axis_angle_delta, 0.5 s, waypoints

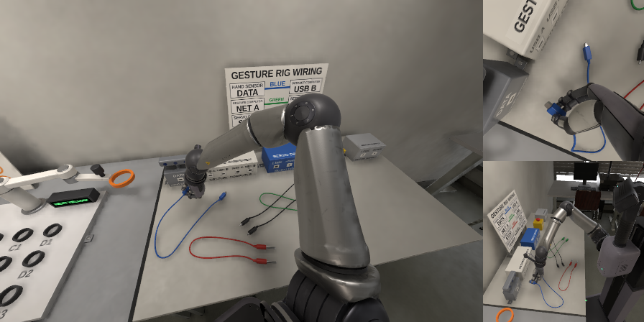R 528 -49 76, 56 61 -56, -36 -43 -83, 7, tips 13 31 103, 20 50 105, 5 51 104, -9 36 47. Base. Camera 121 -43 558, 62 -37 -69, -51 -86 0

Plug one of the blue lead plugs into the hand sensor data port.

position: 1.5 3.1 -1.5; rotation: 0.83 -0.41 0.37 30.3; gripper: 0.0; thumb: 0.2 1.5 -0.6; index: -0.1 -0.9 -0.3; middle: 0.0 -0.7 -0.3; ring: 0.0 0.0 0.1
